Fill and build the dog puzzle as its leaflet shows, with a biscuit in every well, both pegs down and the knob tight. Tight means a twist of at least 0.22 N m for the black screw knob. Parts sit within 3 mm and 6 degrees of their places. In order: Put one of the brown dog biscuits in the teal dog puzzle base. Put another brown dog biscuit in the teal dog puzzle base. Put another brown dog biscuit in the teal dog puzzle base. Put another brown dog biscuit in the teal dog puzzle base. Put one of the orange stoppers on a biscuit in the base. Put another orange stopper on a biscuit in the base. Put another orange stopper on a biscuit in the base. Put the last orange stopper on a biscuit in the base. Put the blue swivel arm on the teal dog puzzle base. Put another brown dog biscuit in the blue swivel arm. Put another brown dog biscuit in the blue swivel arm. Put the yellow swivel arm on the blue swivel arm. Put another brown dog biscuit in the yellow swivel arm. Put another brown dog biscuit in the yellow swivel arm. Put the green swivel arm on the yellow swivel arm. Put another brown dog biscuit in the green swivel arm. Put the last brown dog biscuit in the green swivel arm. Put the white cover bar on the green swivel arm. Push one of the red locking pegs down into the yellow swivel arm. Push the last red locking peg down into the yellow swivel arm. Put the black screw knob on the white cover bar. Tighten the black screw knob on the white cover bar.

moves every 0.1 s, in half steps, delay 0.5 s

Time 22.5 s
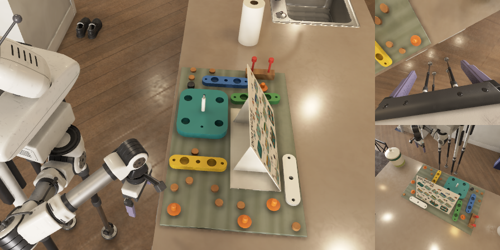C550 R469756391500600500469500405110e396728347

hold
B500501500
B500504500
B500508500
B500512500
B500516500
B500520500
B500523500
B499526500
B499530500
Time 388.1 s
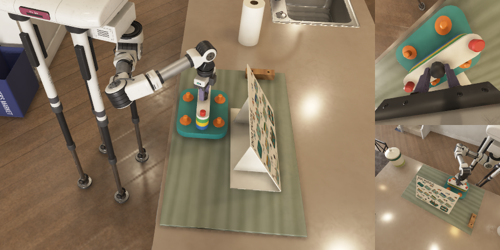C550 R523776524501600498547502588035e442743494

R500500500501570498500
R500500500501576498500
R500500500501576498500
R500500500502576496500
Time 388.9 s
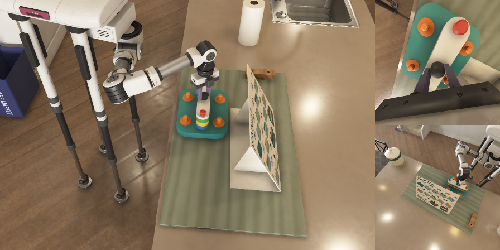C550 R523776524500600497586501550035e440737495

R500500500499576497500
R500500500500500500500
hold
hold
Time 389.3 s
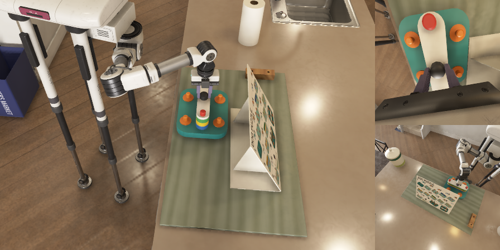C550 R523776524500600498600500495035e439731496

hold
hold
R500500500500500500519
hold
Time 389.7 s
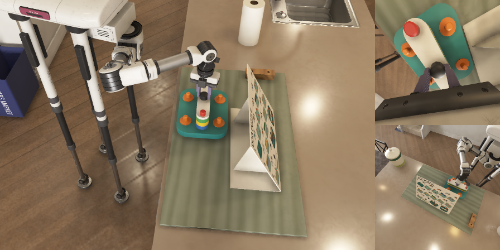C550 R523776524500600498594499467035e437727498

hold
hold
hold
hold
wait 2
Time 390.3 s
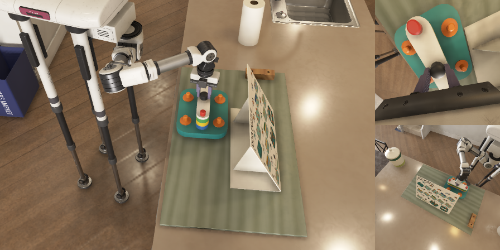C550 R523776524500600498596499473039e437727498

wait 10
Re508532489
Re517562480
Re522572480
Re525572484
Re529570488
Re527570492
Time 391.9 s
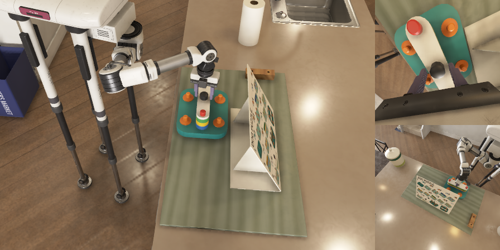C550 R523776524500600498596499473054e437727498

Re527558496
hold
hold
hold
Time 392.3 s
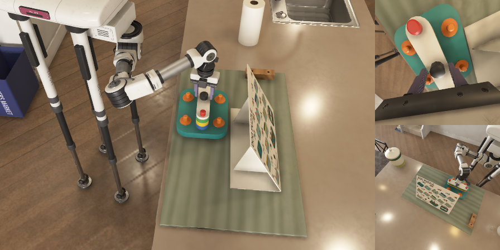C550 R523776524500600498596499473054e442742494

hold
hold
R500500500500484500500
R500500500500460500500
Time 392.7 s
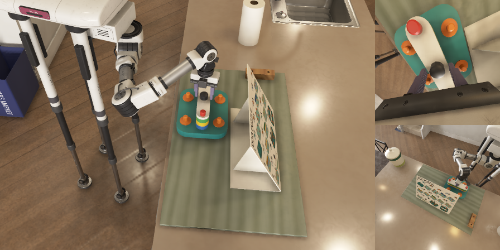C550 R523776524500600498596499473054e447753493

R500500500499448502500
R500500500499446502500
R500500500500444500500
R500500500500444500500
R500500500499446502500
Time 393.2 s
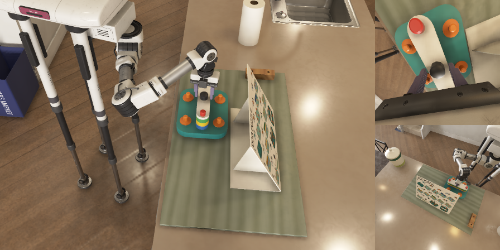C550 R523776524500600498598499482054e447753493

R500500500499446502500
R500500500499446502500
R500500500500446500500
R500500500500446500500
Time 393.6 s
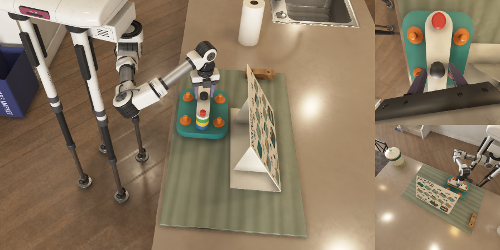C550 R523776524501600498597500524054e448755493

R500500500499444502500
R500500500499444502500
R500500500500446500500
R500500500500446500500
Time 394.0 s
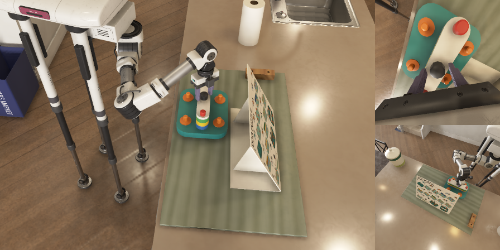C550 R523776524500600497579501561054e449757493

R500500500499446502500
R500500500499446502500
R502500501500444500500
R500500500500444500500
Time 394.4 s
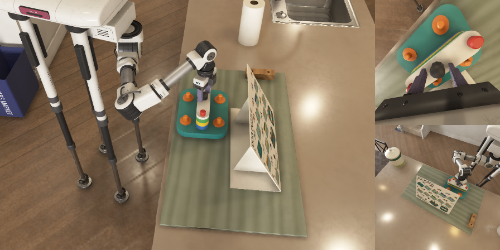C550 R523776524501600497547502588054e449758493

R500500500499446502500
R500500500499446502500
R500500500499446502500
R500500500500446500500
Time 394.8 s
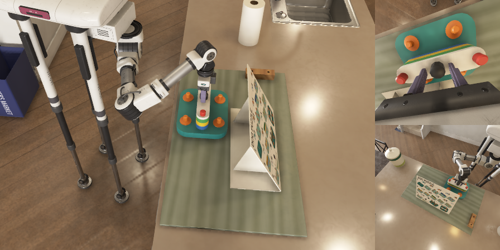C550 R523776524501600497508503600054e449758493

R500500500500446500500
R501500498499444502500
R501500498499444502500
R500500500501446503500
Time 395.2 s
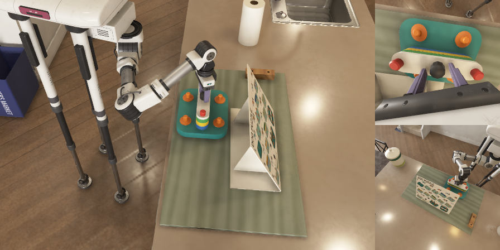C550 R523776524502600498471503596054e449758493

R499500502502446501500
R500500500500446500500
R500500500499446502500
R500500500499462502500
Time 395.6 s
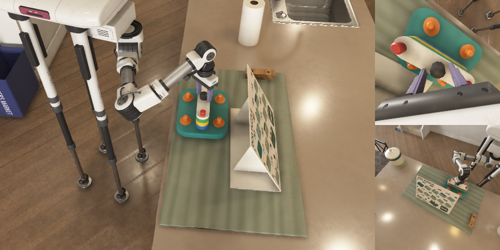C550 R523776524502600498431503572054e449759493

R499500502500484500500
hold
hold
hold
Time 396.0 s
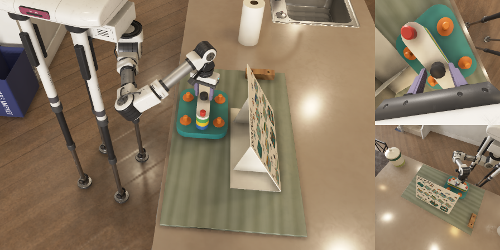C550 R523776524502600499408502538054e449759493

hold
hold
R501500498500500500496
hold
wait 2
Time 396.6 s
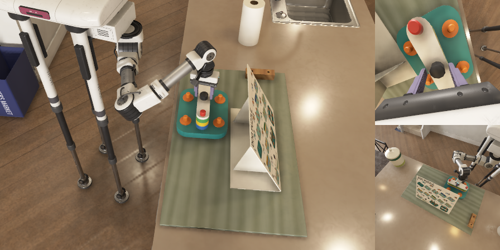C550 R523776525501600499404502526054e449759493

R499500502500500500496
hold
R500500500500500500496
hold
R500500500500500500496
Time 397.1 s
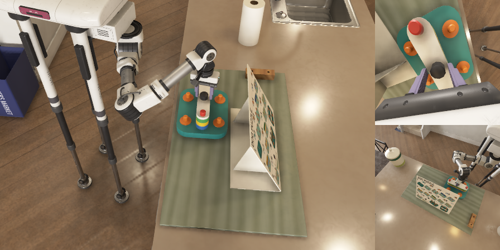C550 R523776524501600499404502526050e449759493

hold
R500500500500500500496
hold
R500500500500500500496
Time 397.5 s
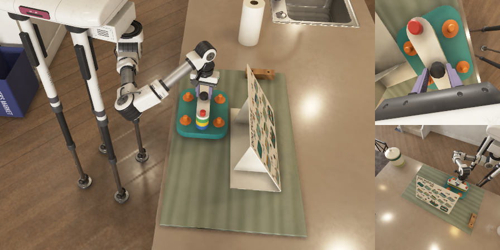C550 R523776525501600499404502526042e449759493

hold
hold
hold
hold
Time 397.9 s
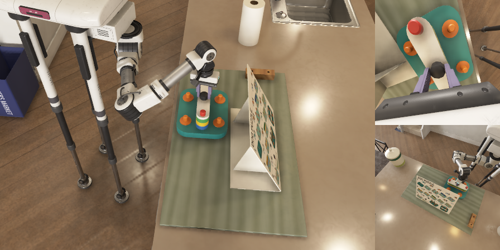C550 R523776525501600499404502526035e449759493

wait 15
R500500500500510500500
R500500500500540500500
R500500500501566498500
R500500500501576498500
R500500500499578497500
R500500500499578497500
R500500500499578497500
R500500500501578498500
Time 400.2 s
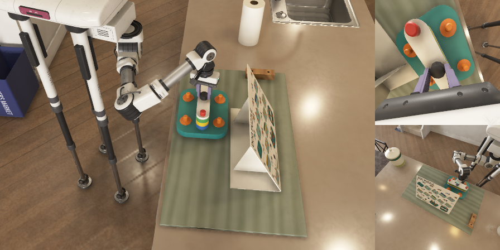C550 R523776525501600499408502539035e449758493

R500500500501578498500
R500500500500578500500
R500500500500578500500
R500500500501578498500
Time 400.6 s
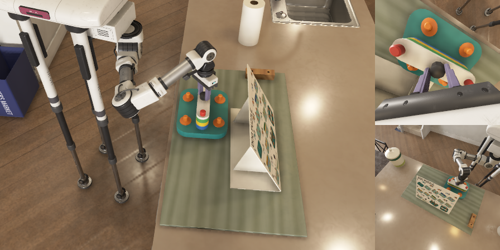C550 R523776525502600498445502583035e447754493

R500500500501578498500
R500500500501578498500
R500500500501578498500
R500500500501578498500
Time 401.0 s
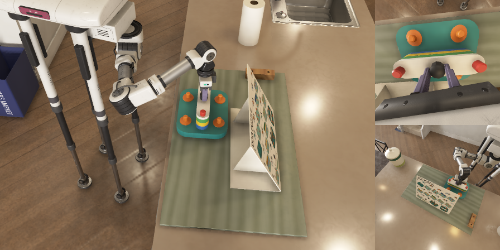C550 R523776524501600498501502600035e445750493

R500500500501578498500
R500500500502578496500
R500500500500578496500
R500500500499578497500
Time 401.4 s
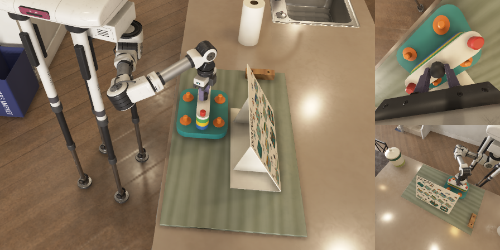C550 R523776524501600497557502582035e443744493

R500500500501578498500
R500500500501578498500
R500500500499578497500
R500500500499578497500
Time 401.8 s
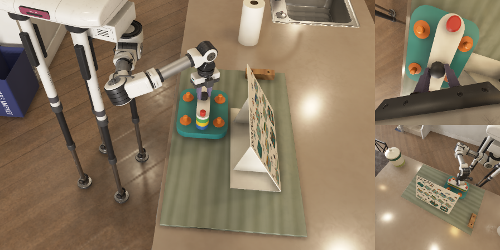C550 R523776524500600498593501537035e441739494

R500500500499568497500
R500500500499540497500
hold
hold
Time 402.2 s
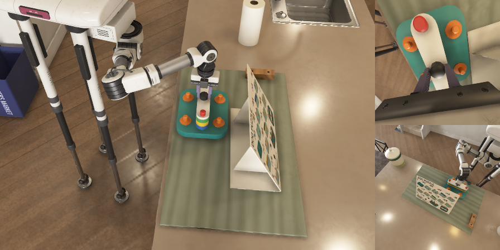C550 R523776524499600498598500478035e439733496

R500500500500500500519
hold
hold
hold
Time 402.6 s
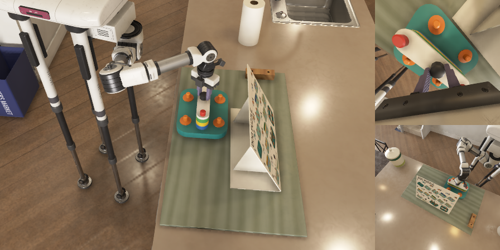C550 R523776524499600498578499437035e438727498

hold
hold
hold
hold
hold
